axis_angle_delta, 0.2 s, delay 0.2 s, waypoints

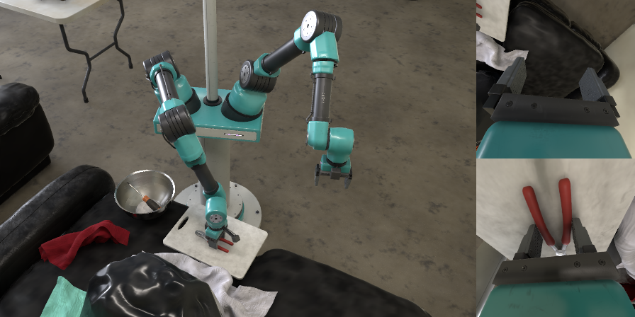R 544 104 535, 0 0 -100, 94 -35 0, 53. L 527 517 927, 0 0 -100, 0 100 0, 94. Camera 1647 305 2057, -72 -8 -69, -12 99 1

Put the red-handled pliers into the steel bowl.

right position: -0.4 -0.8 3.0; gripper: 3.9
left position: 0.0 0.0 0.0
